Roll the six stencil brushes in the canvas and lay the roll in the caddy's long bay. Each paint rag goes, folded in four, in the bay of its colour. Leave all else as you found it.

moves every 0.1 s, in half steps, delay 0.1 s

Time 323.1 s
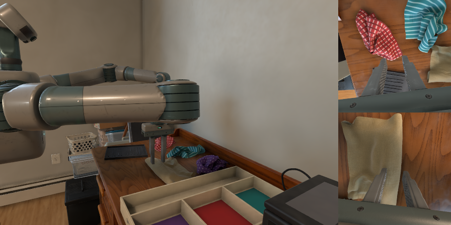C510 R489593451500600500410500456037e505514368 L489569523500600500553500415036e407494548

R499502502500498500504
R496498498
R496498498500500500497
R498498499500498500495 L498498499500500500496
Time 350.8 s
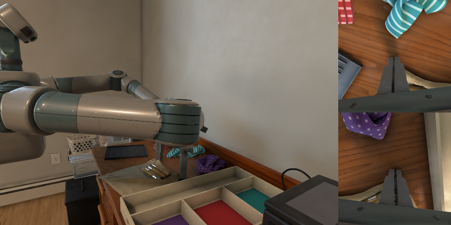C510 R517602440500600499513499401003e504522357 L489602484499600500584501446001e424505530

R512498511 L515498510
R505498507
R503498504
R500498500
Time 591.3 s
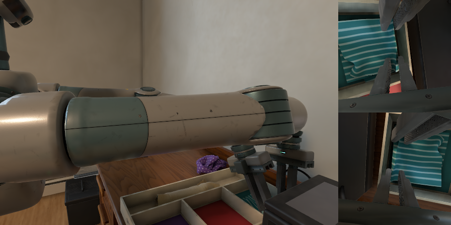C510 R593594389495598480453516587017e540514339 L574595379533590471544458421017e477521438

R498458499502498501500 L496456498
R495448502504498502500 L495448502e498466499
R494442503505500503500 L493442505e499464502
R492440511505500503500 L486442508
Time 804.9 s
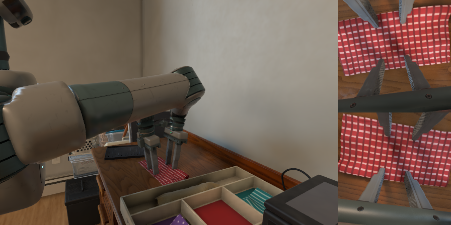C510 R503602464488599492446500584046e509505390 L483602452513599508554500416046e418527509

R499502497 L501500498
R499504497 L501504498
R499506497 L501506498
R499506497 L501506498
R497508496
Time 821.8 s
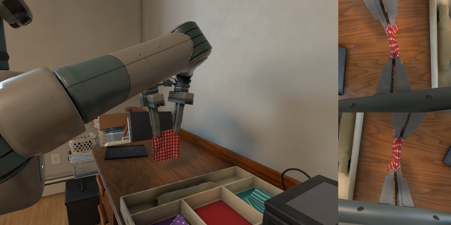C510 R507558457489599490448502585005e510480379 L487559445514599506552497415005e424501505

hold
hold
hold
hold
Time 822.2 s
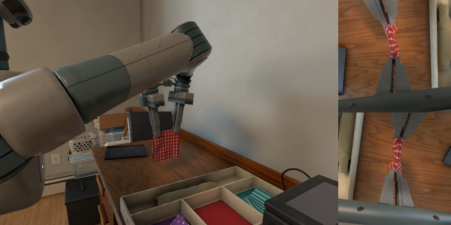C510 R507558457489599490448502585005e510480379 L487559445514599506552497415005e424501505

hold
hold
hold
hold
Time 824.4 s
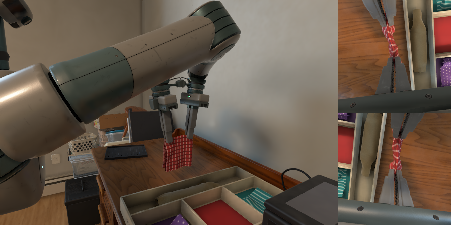C510 R521558436489599490450503587005e521474359 L501559424516599503549494413005e443500491

R525498459500502500500 L523496458498502499500
R525498459 L522498460498502499500
R525498459501502498500 L522498460
R524500461499502497500 L522500460498502499500
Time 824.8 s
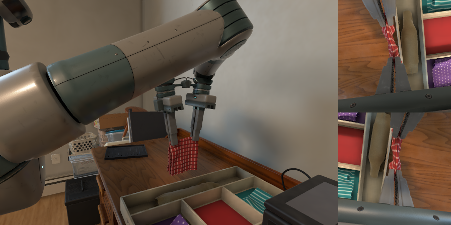C510 R525558428488599490451503587005e524473352 L506558416517599502548494413005e449499486

R522502460 L520504459
R520506459 L519508460
R520510459498500499500 L519510460498500499500
R520512459 L519512460
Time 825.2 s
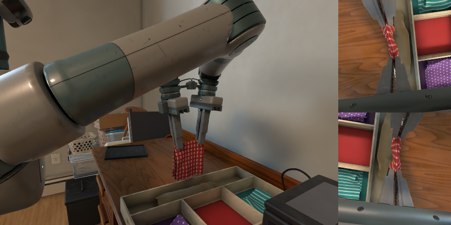C510 R530559421489599489452504587005e527473345 L510560409517599501548493412005e454500480

R519514460498500499500e511504476 L518514462496500498500
R517516461 L516516463
R516518463498500499500 L516518463
R517522464496500498500 L515522465498500499500
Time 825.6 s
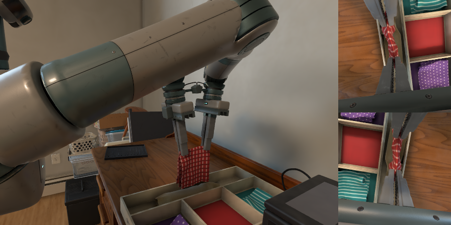C510 R533562414490599489452505587005e529473340 L513563402517598500548491413005e458502475

R517524464 L515526465496500498500
R519526465496500498500 L515528465
R518526467 L515528465496500495500
R518524467 L515526465e516518479
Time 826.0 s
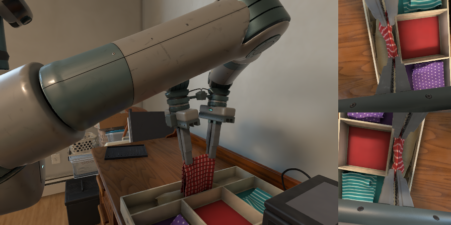C510 R537567407490599486452507587005e531476336 L517568396518598498548489413005e462506470

R516524467498500499500 L514526467495500497500e516520479
R517524466497500496500 L517524466e516522479
R517524466 L517524466495500497500e516524479
R517524466497502496500 L516526467e514520478
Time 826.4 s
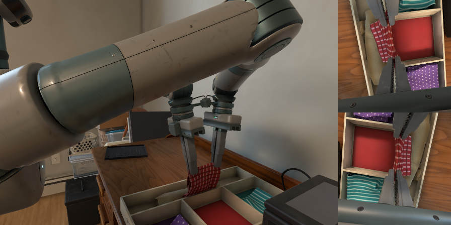C510 R540572402491599485452509587005e533477332 L520572391520598496548487413005e464508467

R517524466496500498500 L514526467496500498500
R517526466496500498500e514530483 L514526467496500498500
R518526467496500498500e518534480 L514524467495500497500
R517524468495500497500e516532484 L512524470495502497500
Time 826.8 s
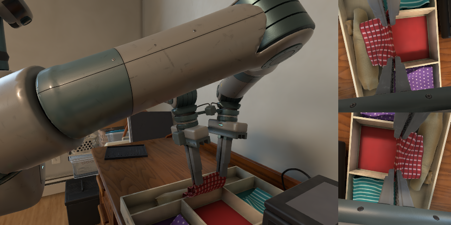C510 R544577394492598483452511587005e535481327 L524578384521598494548484413005e468512461

R514520474 L510522474495502497500
R509514480497500496500 L507516479
R506510485 L504512484496500498500
hold
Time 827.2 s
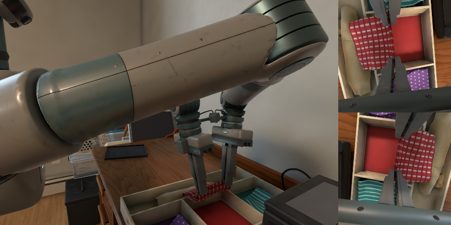C510 R546581390493598481452513587005e537484325 L526581380522597491547482414005e469515459

R499500497498500499500
hold
hold
hold
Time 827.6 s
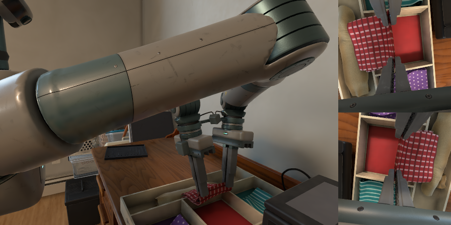C510 R546581389494598480452514587005e537484325 L526582379522597491547481414005e469516459

hold
L498498499
R501500498 L500500496
R504504493 L502502488
R509510484498500499500 L506508481498500499500
R511514476 L509514475496500498500
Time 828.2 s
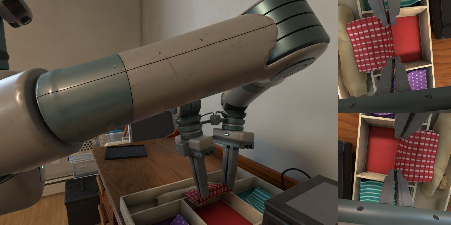C510 R547582389494598480452514587005e537484324 L527582378522597491547481414005e470516458

R513518473497500496500e510524482 L512518470496500498500
R515520469497500496500e513534475 L516520467496500498500
R516522467497502496500e512534477 L517520464496500498500
R517522464496502498500 L516520463496500498500
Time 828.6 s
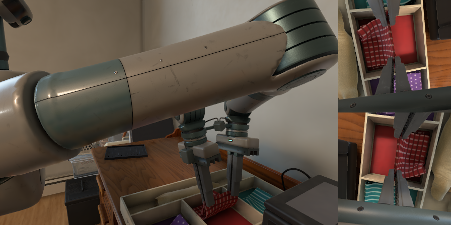C510 R550585384495598479452516586005e538487320 L530586373523597489547479414004e472519454

R517522464496500498500 L515522465496500498500
R517522466496500498500 L515522465496500498500
R518522467 L516522467
R517522468 L514524467
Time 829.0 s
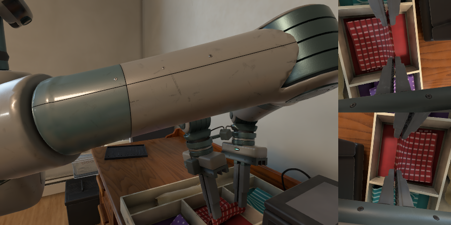C510 R554591376496597477453518586005e540492315 L534591365524596487547477415004e474523447

R513522473e509530480 L512524470
R511522476e510538478 L509522475498500499500
R507518483e509534484 L505518482
R506512489499500497500 L504514489
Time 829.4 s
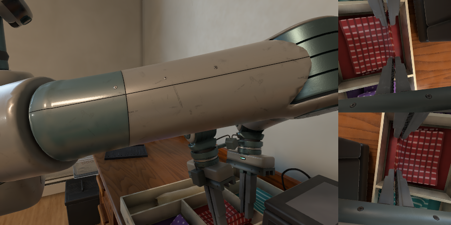C510 R556595371495597477453518586005e541497310 L536595361524596487547477415004e476526442

R503506495
hold
hold
hold
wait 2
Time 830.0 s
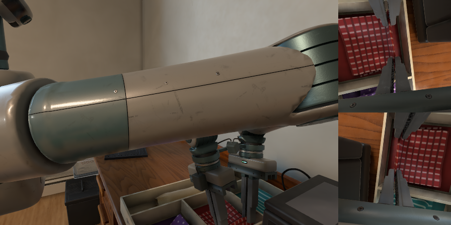C510 R557596371496597476453519586005e542498310 L537596360525596487547476415005e476527441

hold
R497496501500500500515 L498498499500500500512
R497496501500500500512
R497498501
L497498501
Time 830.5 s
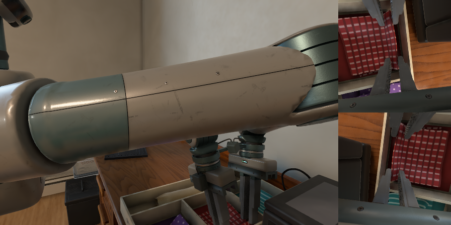C510 R557596371496597476453519586017e542498310 L537596360524596487547476415017e476527441

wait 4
R496498503 L495498504
R495496504
hold
hold
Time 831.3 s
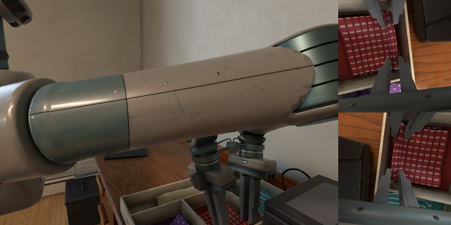C510 R557596371496597476453519586017e542498310 L536596360525596487547476415017e476527441

L497498501
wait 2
R498492499 L497492501
R498484499 L497482501
R498472499 L497470501
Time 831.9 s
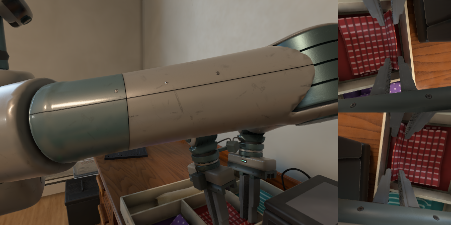C510 R557595371496597476453519586017e542497310 L536596360524596487547476415017e476527442

R497462501 L496460500
R494452503 L495452502
R493446505 L494444506e500464509
R491444509 L492442510
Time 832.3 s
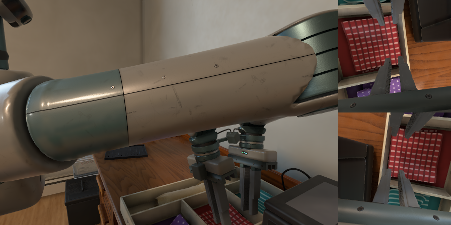C510 R556587371496597477453519586017e541493309 L536587360525596487547476415017e476522442

R492444511 L491444513
R489446517502500501500 L490448515502500501500
R488448518504500502500 L489450519504500502500
R485450524505500503500 L485452524507500504500
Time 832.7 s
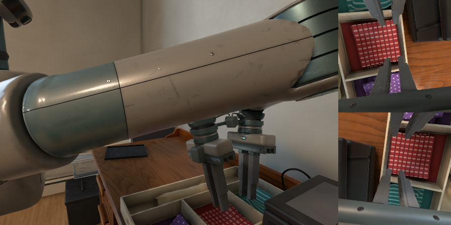C510 R555578374496597477453518586017e540490309 L535579363524596487547477415017e475517444

R483448527505500503500 L482454529507500504500
R483454532505500503500 L480458532507500504500
R480462532505500503500 L482462533507500504500
R483470527 L485470528
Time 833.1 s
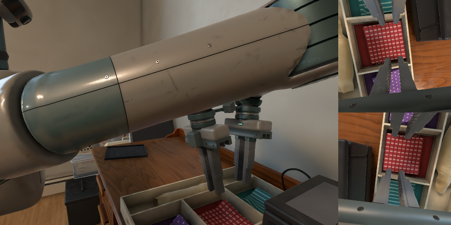C510 R553570379494598481453514587017e538486310 L532571368522597491547481414017e474511446

R487476520504500502500 L487478520505500503500
R492486511e497492510 L490488510
L494492506
L496496503
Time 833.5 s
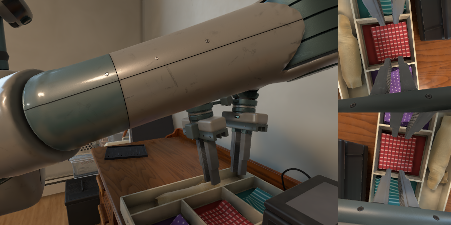C510 R551566382493598483452512587017e538484312 L530567371521598494547485413017e473507448

R497498501
hold
hold
R495492502501500498540 L485492507501500498540
R493484505503498499540 L470484518503500499540
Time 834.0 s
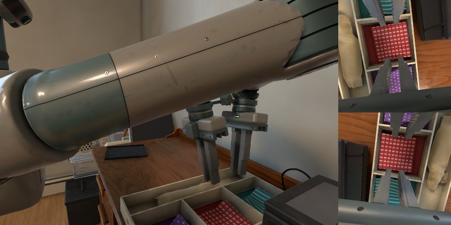C510 R551566382493598483452512587034e537483312 L530567372521598494548485413028e473507448

R491474509503498499540 L449470531502500501540e483474536
R487468511504498500540 L431462542504500502540
R485464510504498500540 L418458553505498503540
R484462509504498500539 L413460564505498503533
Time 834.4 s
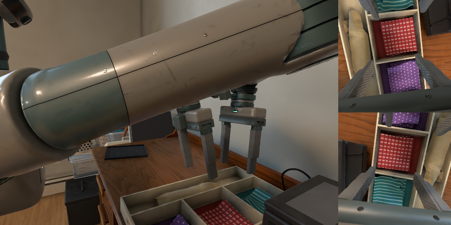C510 R549561384493599485451510587098e537481311 L519561379521598497548487413104e468501457

R483464507504498500500 L411468570504498505500
R483468507504498500500 L411476575504498505500
R479472505505500498500 L414480578
R478472502505500498500 L415480581502498505500
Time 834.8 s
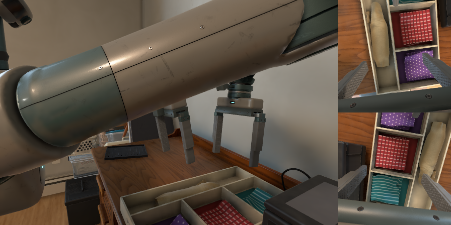C510 R546555385494599488450507587128e535478310 L503556392519598499549489414128e460498471

R476474498505500498500 L417480585
R472474496504500497500 L417480585
R471474495505500496500 L419482586500498504500
R467474493505500496500 L418486587
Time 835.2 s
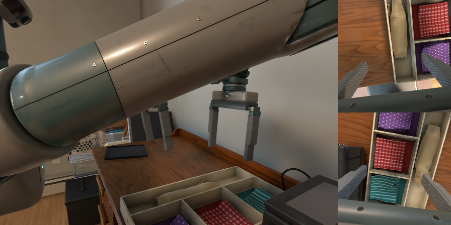C510 R542551384496600491450505587128e534476306 L489552407518598499550490414128e447497486

R465476490505500498500 L420488591500498504500
R463478489505500498500 L422488592500498504500
R460480485505500498500 L423490595e396504573
R457482483505500498500 L422492596502498505500
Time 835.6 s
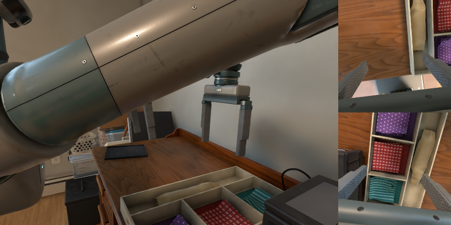C510 R536547383497600495451503587128e533474302 L476551422516599499551491414128e435497497

R454482479505500498500e488484473 L426492598
R453486477504500497500 L428494598500498504500
R458488477504500497500 L434496591500498504500
R462492477 L442498580
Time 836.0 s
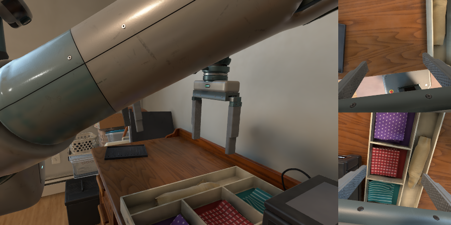C510 R528544379500600498451501587128e530471295 L462550442514599499552491415128e408500512

R469494481503500499500 L456498563
R476498485 L468498546
R487500491502500501500 L481498526
hold
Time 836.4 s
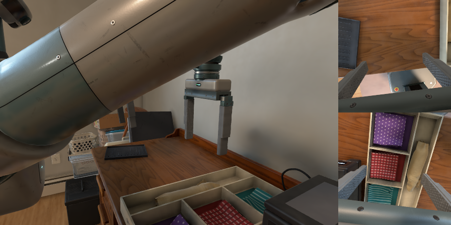C510 R523544376500600500451500587128e529470292 L455549451513599499552492415128e395503516

hold
R498498499
hold
hold
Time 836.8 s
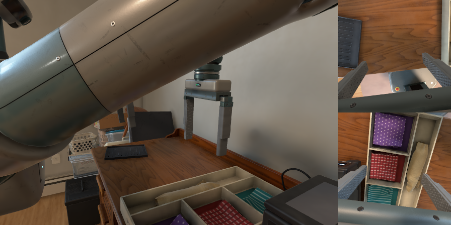C510 R523544376499600500451500587128e530470291 L455549452513599499552492415128e395503516

hold
hold
R499500497 L500500496
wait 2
R499498497
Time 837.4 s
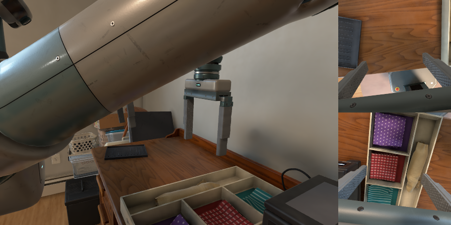C510 R523544376499600500451500587128e530470291 L455549451513599499552492415128e396503516

L498498499
hold
hold
hold
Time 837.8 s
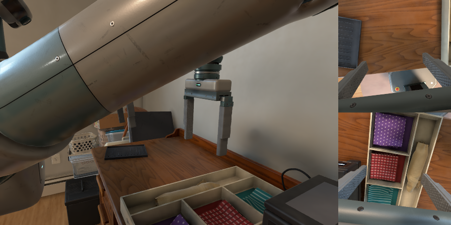C510 R523544376499600500451500587128e529471291 L455549451513599499552492415128e396503516

hold
hold
hold
hold
